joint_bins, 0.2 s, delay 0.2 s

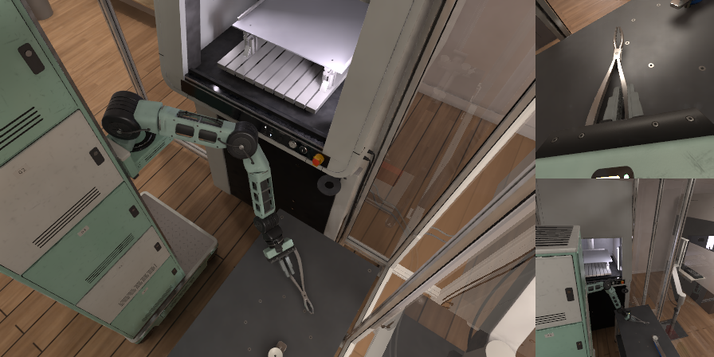R joints 59 96 -27 77 -132 27 16, 243 -763 628, -34 -72 -61, -91 42 1, 11. Torso joints 711. Camera -171 -949 1979, 45 31 -84, 57 -82 0

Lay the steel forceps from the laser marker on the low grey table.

128 130 128 126 129 128 127 0 128
